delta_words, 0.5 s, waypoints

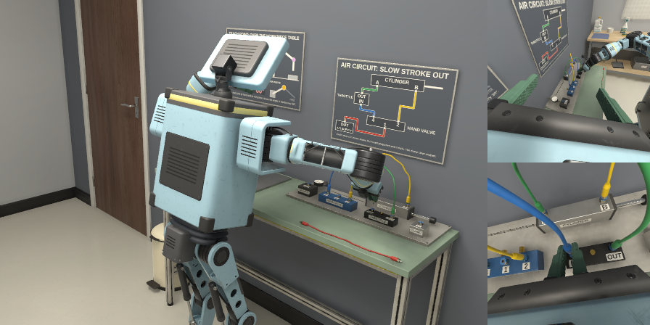R 547 714 1779, 46 73 50, 73 1 -68, 12. L 65 314 2086, 87 32 -38, -47 26 -85, 110. Base. Camera 812, 1 31 95, 100 -2 0

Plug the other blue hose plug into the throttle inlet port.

R left 1 down 13 near 4 tipaway 0 close 12 L right 0 tipaway 0 B500500500
